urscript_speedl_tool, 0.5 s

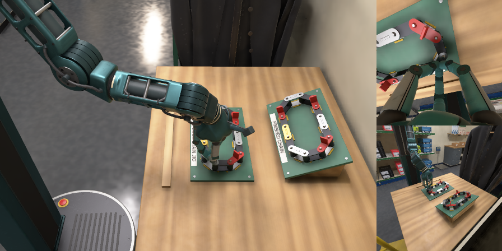R 63 694 589, 0 100 0, -75 0 -66, 0, tips 0 -6 153, 7 4 152, -6 3 153. Base. Camera 752, 0 70 71, 100 -1 0

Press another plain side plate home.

speedl(in_tool([-0.001, -0.015, -0.027, 0.00, 0.00, 0.02]), a=5)
rq_move(253)
set_thumb([0.000, 0.000, 0.000])
set_index([0.000, 0.000, 0.000])
set_middle([0.000, 0.000, 0.000])
set_base([0.000, 0.000, 0.000])
